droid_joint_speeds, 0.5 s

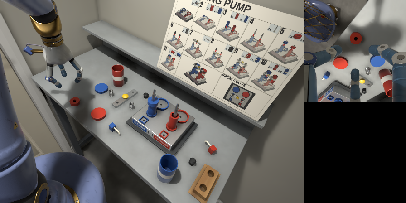R joints -36 19 8 104 -3 57 39, 384 292 136, 0 0 -100, 100 9 0, 57, tips 0 -36 146, 32 18 147, -31 18 147. Torso joints 530. Base. Camera 105 -230 589, 61 32 -73, 54 -84 8

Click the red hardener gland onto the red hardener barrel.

[-0.01, 0.14, -0.01, 0.10, -0.03, -0.25, 0.02, 0.60, 0.000, 0.000, 0.000, 0.000, 0.000, 0.000, 0.000, 0.000, 0.000, 0.000, 0.000, 0.000, 0.000]
